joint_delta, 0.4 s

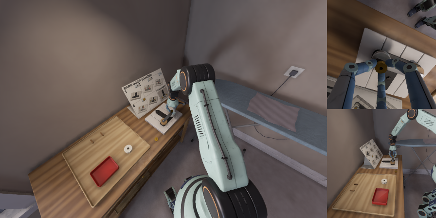R joints 13 49 81 1 43 -121, 552 -138 82, -1 -1 -100, -30 95 -1, 23, tips 0 -20 146, 17 10 146, -17 10 146. Torso joints 282. Base. Camera 43 177 790, 60 -27 -75, -42 -91 0

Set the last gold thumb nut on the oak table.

R501499502502499215485t500510496i486492493m512493494 B500500500
